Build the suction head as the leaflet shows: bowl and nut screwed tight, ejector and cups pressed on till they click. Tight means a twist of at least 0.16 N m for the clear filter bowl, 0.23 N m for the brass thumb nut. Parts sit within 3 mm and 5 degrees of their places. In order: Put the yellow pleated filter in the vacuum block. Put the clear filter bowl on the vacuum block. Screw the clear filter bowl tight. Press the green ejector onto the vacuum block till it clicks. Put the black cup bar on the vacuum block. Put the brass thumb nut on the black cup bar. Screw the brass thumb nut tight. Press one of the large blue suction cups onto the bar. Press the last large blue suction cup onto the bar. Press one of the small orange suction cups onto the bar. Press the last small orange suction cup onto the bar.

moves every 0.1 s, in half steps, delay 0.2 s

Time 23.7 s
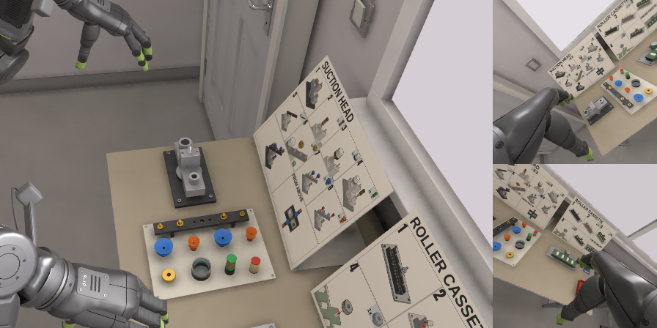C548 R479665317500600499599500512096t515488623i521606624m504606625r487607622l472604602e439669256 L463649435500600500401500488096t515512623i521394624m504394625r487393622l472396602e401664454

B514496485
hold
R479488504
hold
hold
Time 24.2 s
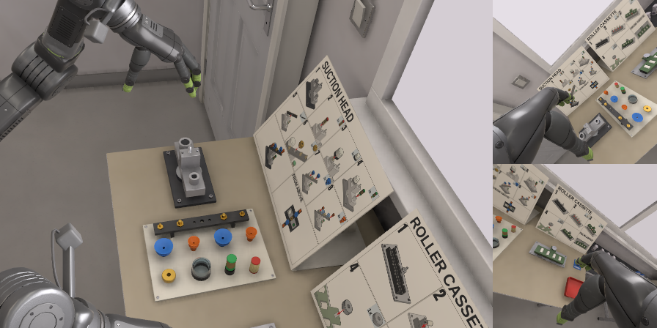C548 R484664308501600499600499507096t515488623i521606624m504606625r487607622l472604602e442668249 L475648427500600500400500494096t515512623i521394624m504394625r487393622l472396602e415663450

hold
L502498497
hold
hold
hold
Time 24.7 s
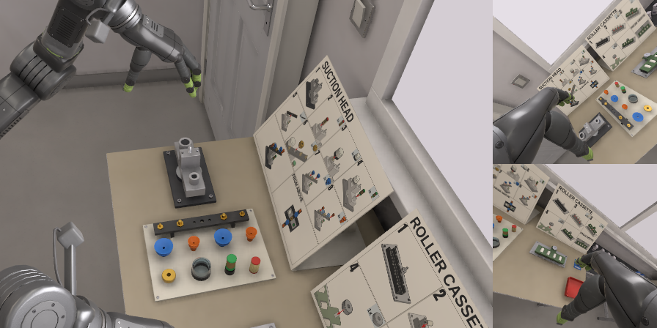C548 R485665308500600499600500507096t515488623i521606624m504606625r487607622l472604602e442668249 L477649427499600500400499494096t515512623i521394624m504394625r487393622l472396602e416664450

hold
Li499500500m500504500
Li498500500m500524497r500516501l500505502
Li496500500m501551480r500543492l502529507
Li495500500m502555456r502562465l506558491
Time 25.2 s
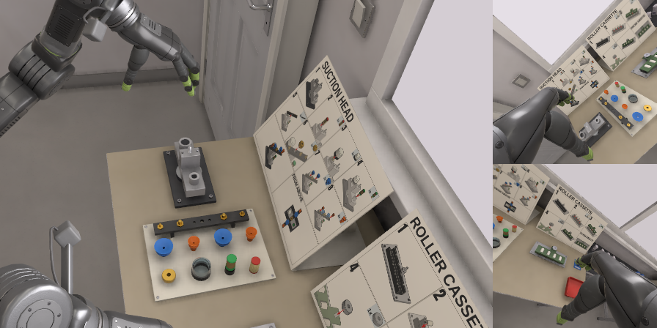C548 R486665308500600499600500507096t515488623i521606624m504606625r487607622l472604602e442668249 L477649427499600500400499494096t515512623i520394624m504401625r487397622l472397603e415664450

Lm502535456r503548448l507559463
Lm501512473l505533455
Lm500503492l501507466
Lm500501495l500500489
Lt500499500i500502500r500500495l500500495
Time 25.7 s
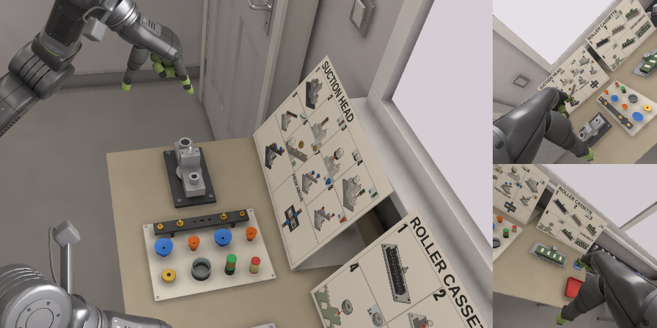C548 R485665308500600499600500507096t515488623i521606624m504606625r487607622l472604602e442668249 L477649427499600500400499494071t515512623i515396624m506456578r490460571l479461565e415664450

L505504491500494500500t500493501i500507501
L515516481500488500500t500488501i500512500e498496499
L528530475500484500500t500485501i500508499e495494501
L538542471500484500500t500487500e498494499
L550554462500484500500t500487500i500506499e509500492
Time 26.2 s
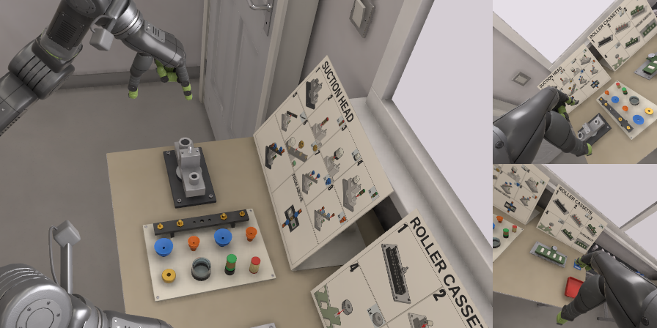C548 R485665308500600499600500507096t515488623i521606624m504606625r487607622l472604602e442668249 L480653424499600500401499486052t515501624i515410626m506456574r490460566l478461560e415663450

L558564455501484498500t500487500i500511500e525512484
L563572451501484498500t500487500i500513500e535522479
L564576453500482500500t500495500e538524474
L561576454500482500500t500493499i500509499m500500499r500500499l501500499
L556574454499484497500t500503500i499500500m501500500r500499500l501500500
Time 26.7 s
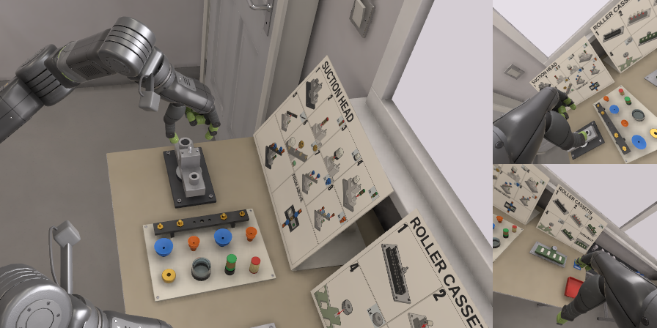C548 R485665308500600499600500507096t515488623i521606624m504606625r487607622l472604602e442668249 L496671412499600500404499471028t515483624i515423625m506456574r490460566l478461560e422666445

L553572456499484497500t500498500i500503500m500500501
L556578458500484500500t501492499i501508499m500500499
L560578456500484500500t502474494i503525494m500500497r500500497l500500498
L560578451501484498500t500499500i500499500m499500500r500501500l499500500
L556578451501484498500i499492502m500500501r500500501l500500501e542526439
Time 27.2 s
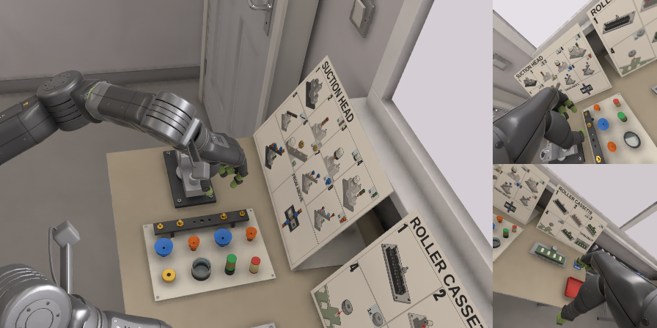C548 R485665308500600499600500507096t515488623i521606624m504606625r487607622l472604602e442668249 L512692400499600500410499457011t516472623i516435623m506456573r490459565l479461559e433674435

L551574455501484498500m500500502l500500501e538530439
L547572462499482497500t499506501
L544570468498482499500
L535558476500484500500
L522550482501484498500
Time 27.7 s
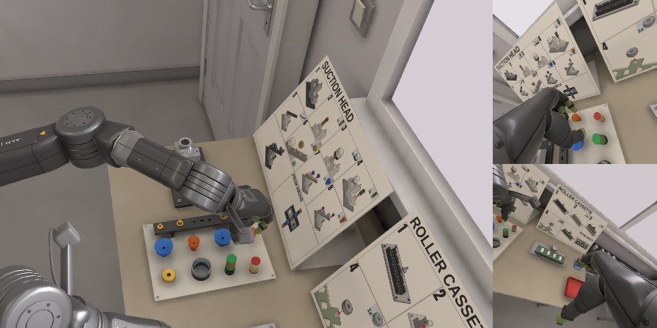C548 R486665307500600499600500507096t515488623i521606624m504606625r487607622l472604602e442668249 L527713389499600499418499443022t515479624i515428625m506457574r490460566l479461560e442682418

L509534492501490498500
L504522498
L499508502
hold
L497498501
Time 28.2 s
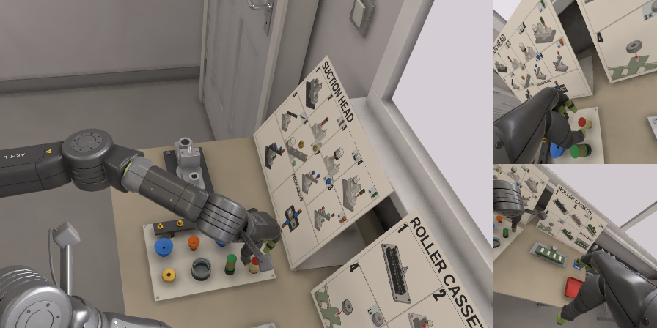C548 R485665307500600499600500507096t515488623i521606624m504606625r487607622l472604602e442668249 L531722386499600500423499437022t515480624i515428625m506457574r490460566l479461559e445686412

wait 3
L496496500
hold
L496494502
L496496502
hold
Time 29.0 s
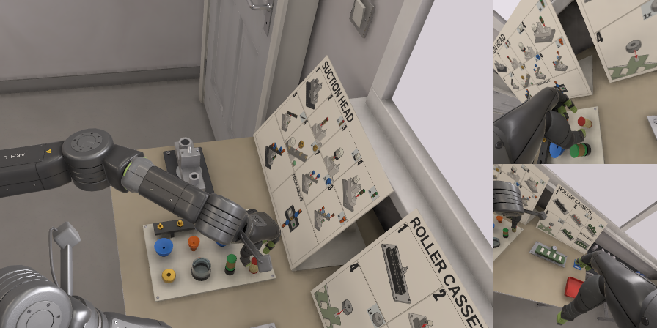C548 R485665307500600499600500507096t515488623i521606624m504606625r487607622l472604602e442668249 L530722386499600500422499437022t515480624i515428625m506457574r490460566l479461559e445686412

hold
L498510499t500495500i499504500
L499522497i499505500
L498526499t500495500i500505500
L497518501t500496500i500506500
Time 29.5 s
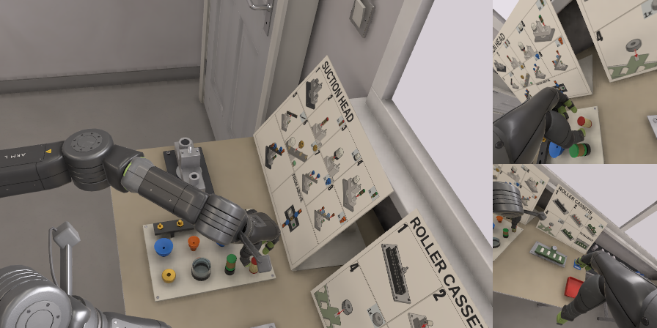C548 R485665307500600499600500507096t515488623i521606624m504606625r487607622l472604602e442668249 L530725386499600500422499437018t515476624i515430626m506457574r490460566l479461559e445688413

Lt500496500i500506500
L496500500t500496500i500506500
Lt500496500i501506500
L497498501t500496500i501506500
Lt500499500i500502500
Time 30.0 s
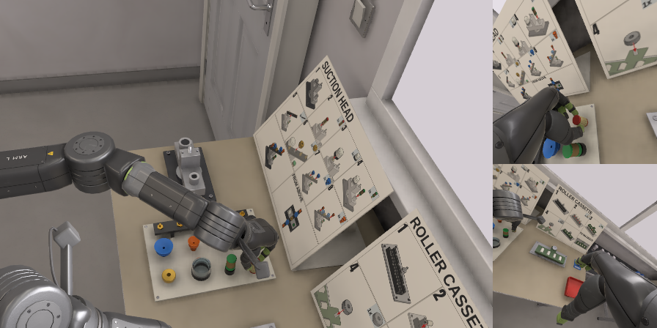C548 R485665307500600499600500507096t515488623i521606624m504606625r487607622l472604602e442668249 L530728386499600500422499437009t515471624i515438626m506457574r490460566l479461559e445689413

L497496501t501495499i501506498m500500499r500500499l500500499
L497488501t501491497i502510496m500500497r500500497l501500497
L495476504t501488497i502511496
L486466520501498498500m500500497r500500497
L475460539501496498500t501487497i501511497m500500497r500500497l501500497
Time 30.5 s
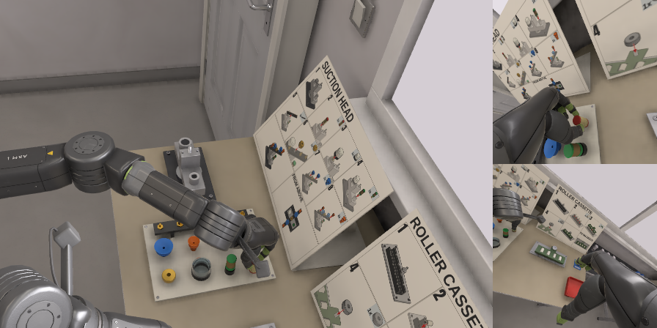C548 R486665307500600499600500507096t515488623i521606624m504606625r487607622l472604602e442668249 L530725386499600500422499437007t515470624i516440625m506456572r490460564l479461557e445688413

L466452559500496500500m500500497e479476553
L461448572500496500500m500500497r500500497e474474561
L457446579500496500500t501489497i502512496m500500497r499500497l500500498e466480568
L455448583499496502500e465484565
L454450584499496502500m500500497r500499497l500499498e462482561
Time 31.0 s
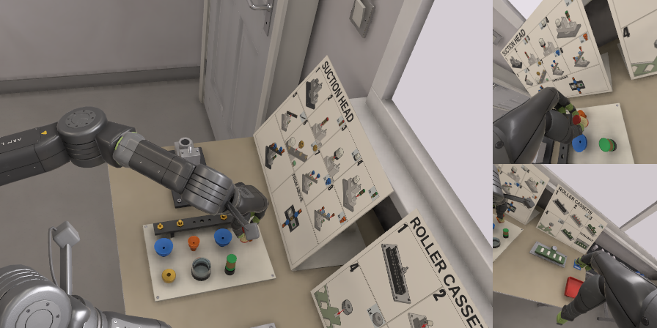C548 R485665307500600499600500507096t515488623i521606624m504606625r487607622l472604602e442668249 L522713402500600501425501434006t515469624i515440626m506456568r491460560l480461554e438683429

L450452587500496500500
L448450587500496500500m500500497r500499498l500499499
L445452588500496500500
L445456588500496500500
L447464589m500499499r499499499l500499499
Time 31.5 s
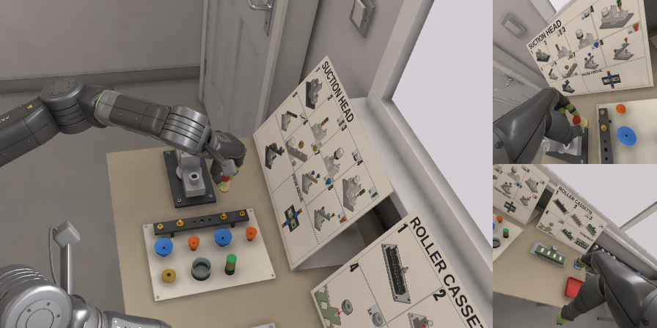C548 R485665308500600499600500507096t515488623i521606624m504606625r487607622l472604602e442668249 L509700426501600500427500431006t515469624i516440626m507456564r490459557l479460552e426679446

L448472590502496501500e448494546
L446478594
L444490590500496500500r500498499l500499500
L444506585500496500500
L455534571500496500500
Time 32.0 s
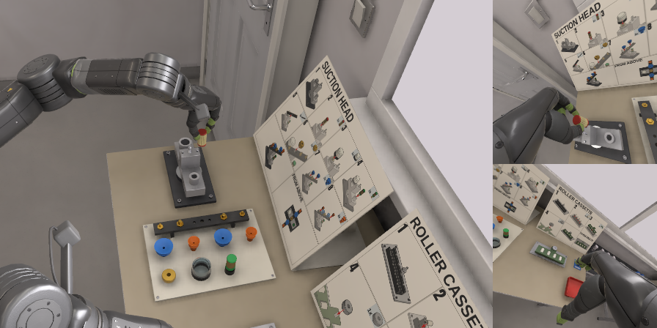C548 R485665308500600499600500507096t515488623i521606624m504606625r487607622l472604602e442668249 L494694451501600500430501429007t515469624i516440626m507455563r490458556l478459551e410680460

L468556551500496500500
L483560525502496501500
L492552507502496501500
L497534498
L497518501
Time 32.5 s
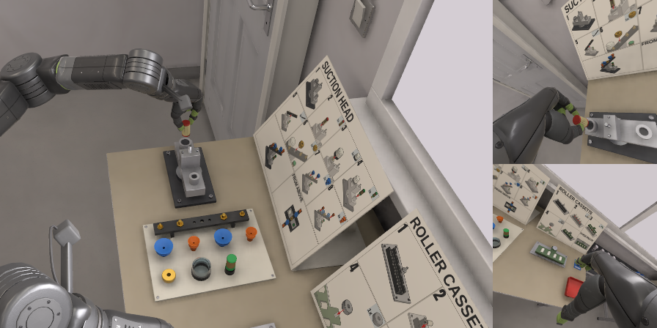C548 R485665308500600499600500507096t515488623i521606624m504606625r487607622l472604602e442668249 L487708463500600501432501426007t515469624i516440626m507455563r490457556l478458551e400687467

L497506501
hold
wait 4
L499496495
hold
L500496496
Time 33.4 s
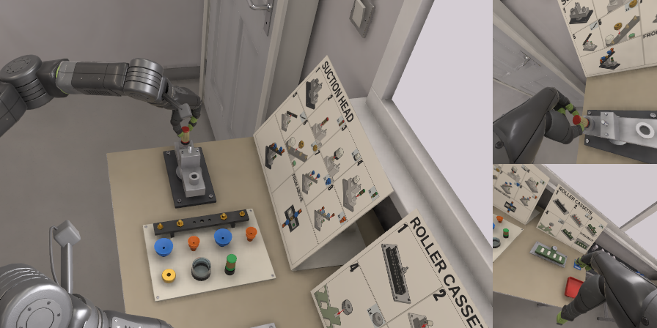C548 R485665308500600499600500507096t515488623i521606624m504606625r487607622l472604602e442668249 L487711463500600501433501426007t515469624i516440626m507455563r490457556l478458551e399688468

hold
hold
hold
L498498499
L498500499e497494501
L498504499
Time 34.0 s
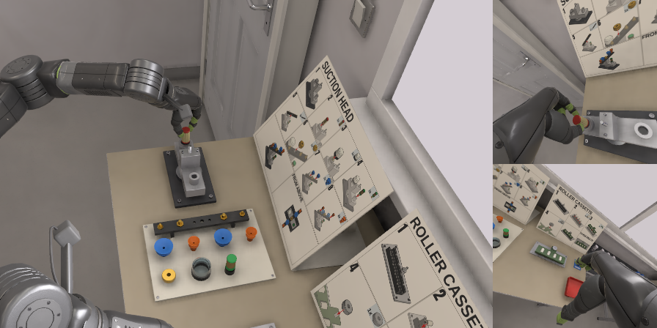C548 R485665308500600499600500507096t515488623i521606624m504606625r487607622l472604602e442668249 L487710463500600501433501426007t515469624i516440626m507455563r490457556l478458551e399688468

L499506497
L499508497
L498510499t502488496
L498510499
L499508497
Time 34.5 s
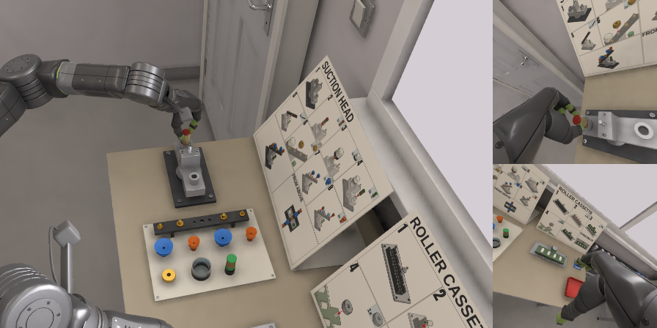C548 R485665308500600499600500507096t515488623i521606624m504606625r487607622l472604602e442668249 L487713463500600501433501426007t515470624i516440626m507455563r490457556l478458551e399688468

L499508497
L499508497
L499508497
L499506497
L499504497
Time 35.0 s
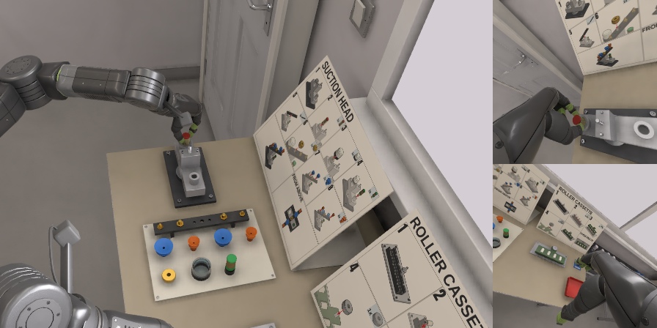C548 R485665308500600499600500507096t515488623i521606624m504606625r487607622l472604602e442668249 L487716463500600501433501426007t515470624i516440626m507455563r490457556l478458551e398689468

hold
hold
L499502497t502494499i501506499
Lt500501500i500501500
L498504496i500499500
L497500498t500502500i500499500
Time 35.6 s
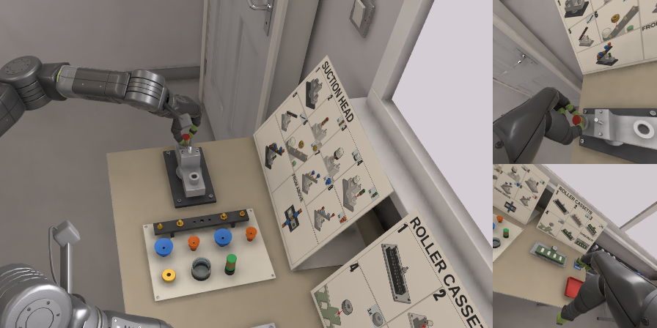C548 R485665308500600499600500507096t515488623i521606624m504606625r487607622l472604602e442668249 L487717463500600501433501426007t515470624i516439626m507455563r490457556l478458551e398690468

L496480500t500502500i500498500
L496460495t500503500i499497500
L499448481498496499500t500508500i499490499m500501504r500502504l501502502
L504446461500494500500t500513500i499486499r500501503l500501503
L510458434500494500500t500516500i500483499m500501508r500502507l501502506
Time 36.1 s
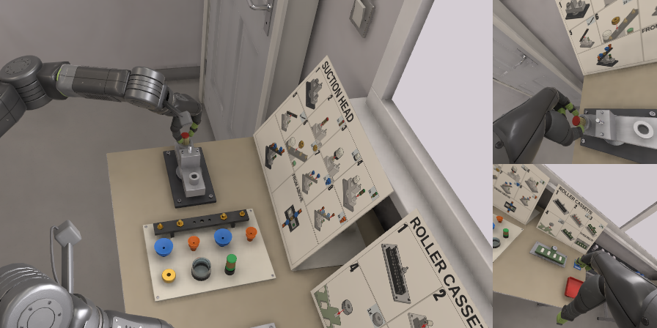C548 R485665308500600499600500507096t515488623i521606624m504606625r487607622l472604602e442668249 L487713462500600501433501426013t515473624i515436626m507455563r490457556l478458551e400688468

L517476415500492500500t500510500i500488500m500501507r500500504l500501504e553480468
L519492403500492500500m500500506r500500504e559482462
L519502398500494500500r500500502l500500502e558486459
L518508400500494500500m500500502r500500502
L520510401500494500500
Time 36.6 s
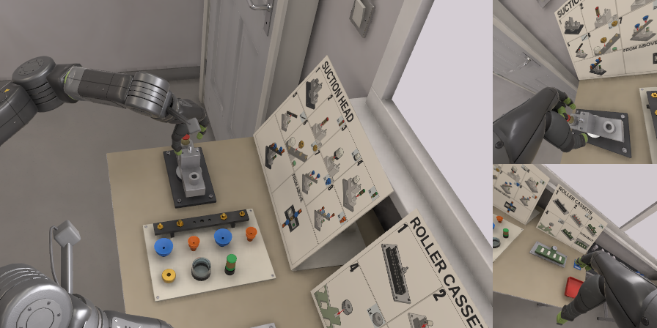C548 R485665308500600499600500507096t515488623i521606624m504606625r487607622l472604602e442668249 L491706442501600500438501422037t515489624i515418625m507457573r490458563l478460557e413684459

L520514401499494502500r500501501l501500501e553478447
L519516403499492502500r500501501e546460444
L517516406500492500500e541454441
L515518405500494500500r500501501l500501501e539458437
L516522403500494500500e543472430
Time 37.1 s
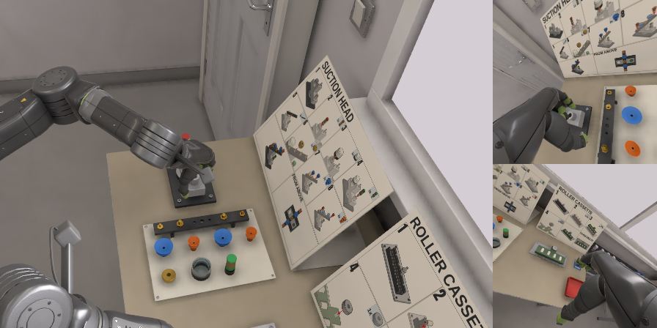C548 R485665308500600499600500507096t515488623i521606624m504606625r487607622l472604602e442668249 L497711413500600500444500417037t515489624i515418625m507457574r490459565l479460559e426676445

L516524403498494499500r500500501l500500501e543480425
L515526409498492499500e538486425
L513524417500492500500e535496428
L509528436500494500500e529508441
L504532456500494500500
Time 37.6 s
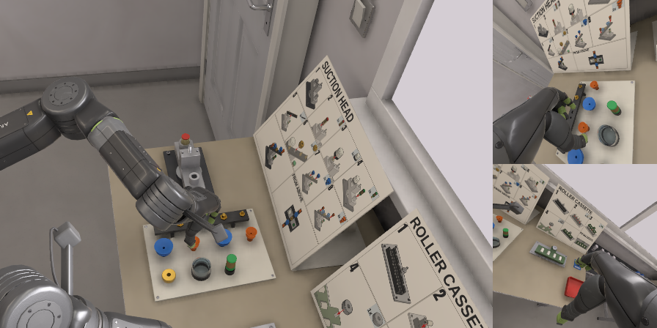C548 R486665307500600499600500507096t515488623i521606624m504606625r487607622l472604602e442668249 L502717390500600500449500414037t515489624i515418625m507457574r490460566l479461560e437671425

L500524479498496499500
L498516496
L496508502
hold
hold
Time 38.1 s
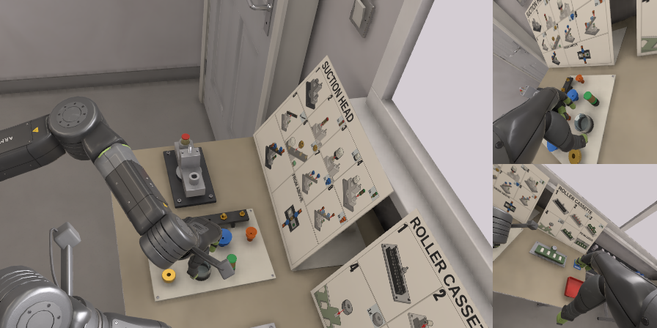C548 R485665307500600499600500507096t515488623i521606624m504606625r487607622l472604602e442668249 L503724382500600500452500412037t515489624i515418625m507457574r490460566l479461560e440674420

hold
hold
hold
L498498503
hold
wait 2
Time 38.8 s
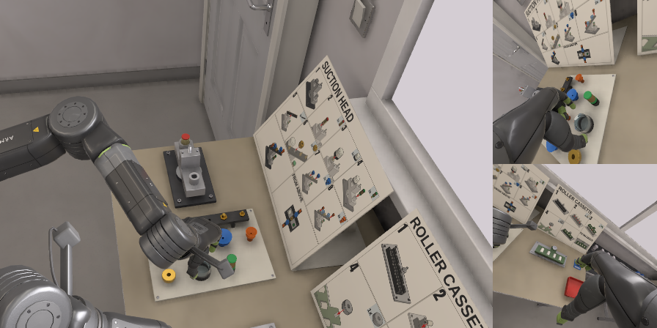C548 R485665307500600499600500507096t515488623i521606624m504606625r487607622l472604602e442668249 L503724382500600500452500412037t515489624i515418625m507457574r490460566l479461560e440674421

L495512504t500495500i500505500
L493524505
L494524506i500505500
L498516503t500496500i500505500
L497508501i500505500
Lt500496500i500505500
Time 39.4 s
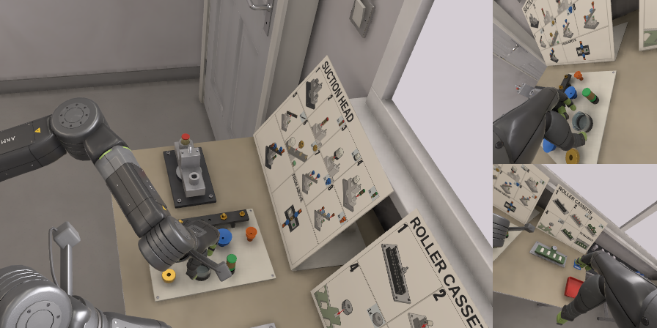C548 R485665307500600499600500507096t515488623i521606624m504606625r487607622l472604602e442668249 L502729383500600500452500412029t515484624i515423625m507457574r490460566l479461560e440676422

Lt500496500i500505500
Lt500496500i500505500
Lt500496500i500505500
L499496502i501504499r500500499l500500499
L499488502t500493499i501508498m500500498r500500497l500500498
L498474503500498500500t501490498i502510498m500500497l501500497
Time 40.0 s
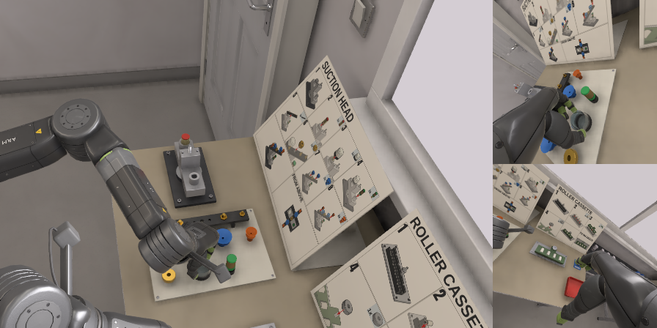C548 R485665307500600499600500507096t515488623i521606624m504606625r487607622l472604602e442668249 L502729383500600500452500412022t515480625i515429626m507457574r490460566l479461560e440677422

L497458514500484500500i501509498m500500497r500500497e496466486
L493450528500470500500t501488498i501511498m500500497r500500497l501499497e489444482
Re503502502 L488446549500464500500m500500497r500500497e479436493
L482448568500464500500m500500497r500500497l500500498e471438506
L479452580500464500500m500500497r500500497l500500498e471450514
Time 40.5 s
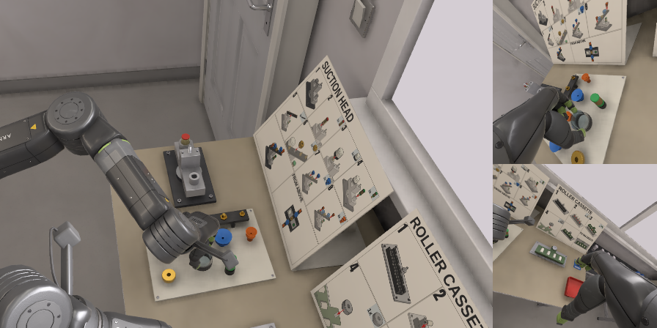C548 R485665307500600499600500507096t515488623i521606624m504606625r487607622l472604602e442668249 L501721387500600500466500406021t515479624i515430625m507457570r490460562l479460556e437666421

L479458585500462500500t501488498i502512497m500500497l500500498e476472521
L483462587500462500500m500500497r500499497l500499498e482490527
L483466587500464500500e485494526
L482468589502464501500m500499498l500499498
L481472593502462501500
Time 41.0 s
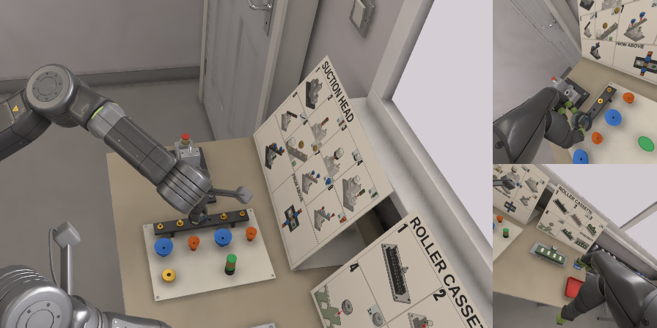C548 R485665308500600499600500507096t515488623i521606624m504606625r487607622l472604602e443669249 L497709409500600499500499400020t515479624i515431625m507457565r490459558l479460553e430658427

L481476593500462500500m500499498r500499499l500499499
L479480594500462500500e487502523
L479482594502462501500e490498513
L482486589502464501500m500499500r499498499e496496502
L484492588500464500500e500500500
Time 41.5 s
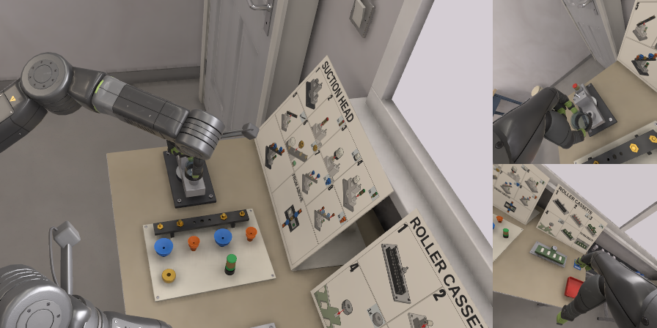C548 R485665308500600499600500507096t515488623i521606624m504606625r487607622l472604602e443669249 L492703437500600499538499408021t515479624i515431625m507456563r490458556l478458551e426658434

L484496588500464500500e505508499
L483508587500464500500e510518499
L481524577502466501500e515530502
L486538549503472499500
L491546520503482499500
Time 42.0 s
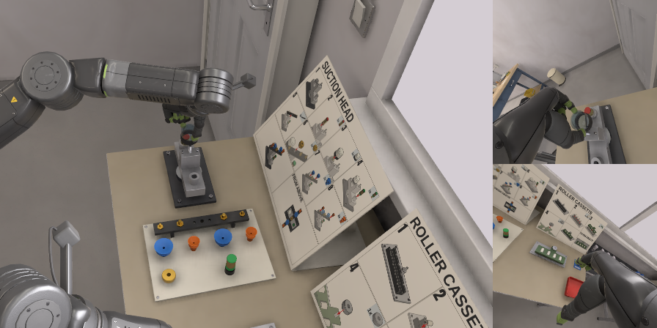C548 R485665308500600499600500507096t515488623i521606624m504606625r487607622l472604602e443669249 L489704459500600499564499423021t515479624i515431625m507455563r490457556l478458551e427661435

L495536504
L497520498500498500500
hold
L497500498
hold
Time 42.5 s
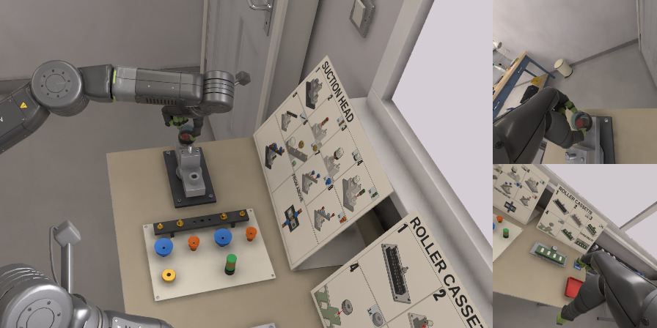C548 R485665308500600499600500507096t515488623i521606624m504606625r487607622l472604602e443669249 L487713463500600499573500431021t515479624i515431625m507455563r490457556l478458551e427665437

hold
hold
L498498496
hold
L498496496
L498496496t502488498i501511498
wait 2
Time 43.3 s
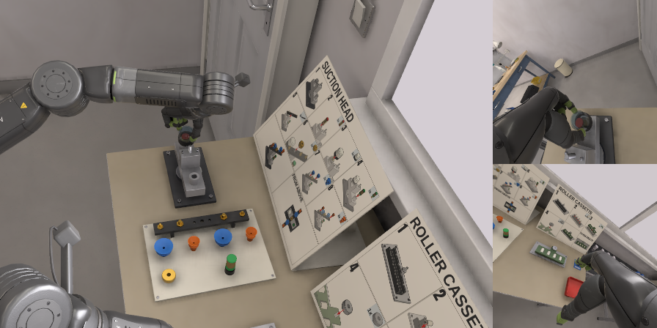C548 R485665308500600499600500507096t515488623i521606624m504606625r487607622l472604602e443669249 L487713463500600499573500431021t515479624i515431625m507455563r490457556l478458551e428665437

L497498498
L494498494
L493500489
L494502490
L497504494
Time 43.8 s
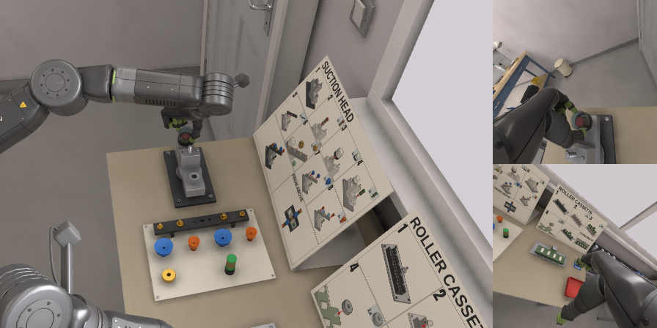C548 R485665308500600499600500507096t515488623i521606624m504606625r487607622l472604602e443669249 L487713462500600499573500431021t516479624i515430626m507455563r490457556l478458551e427665438

L498504499
L498504499
L498502496
L497498498
hold
hold
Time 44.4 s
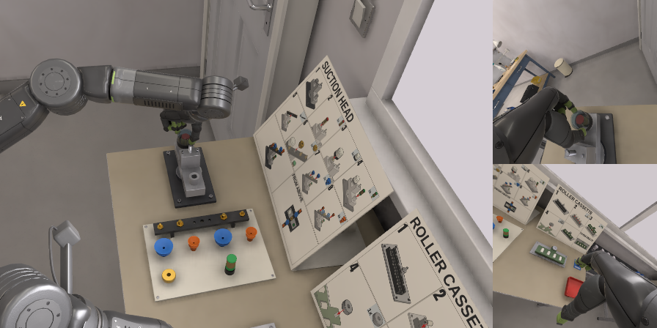C548 R485665308500600499600500507096t515488623i521606624m504606625r487607622l472604602e443669249 L487715462500600499573500431021t516479624i515430626m507455563r490457556l478458551e427665438

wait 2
Lt499489498
hold
L499498497500508500500
L503498499500522500500
L503498499501540498500
L501498498501556498500
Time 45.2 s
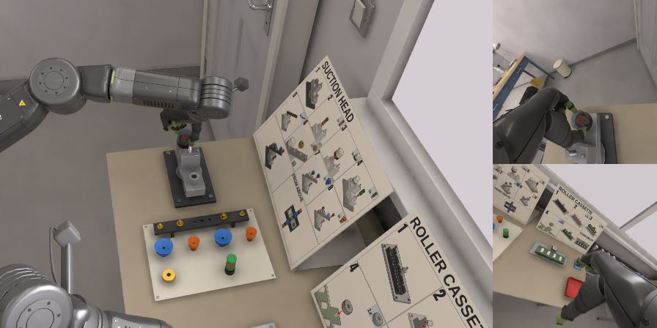C548 R485665308500600499600500507096t515488623i521606624m504606625r487607622l472604602e443669249 L487715462500600499567500426021t516478624i515430626m507455563r490457556l478458551e426664440

L501500498500578500500
L501500498498598499500
L499498497498608499500e418522580
L499498497498612499500e417546581
L501498498498614499500
